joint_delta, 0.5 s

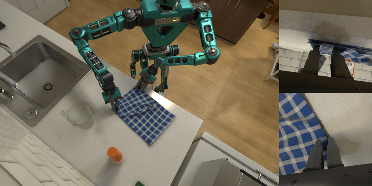R joints 79 77 -88 104 78 -56 -163, 499 -379 32, 46 11 -88, 23 -97 0, 13. L joints 81 -1 -106 101 -157 49 -104, 387 -222 22, 45 -68 -58, 83 56 0, 26. Torso joints 212. Camera 865 -345 933, -44 12 -89, 19 98 4

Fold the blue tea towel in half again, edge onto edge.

R458660491625439668532517 L500499498497504498498500
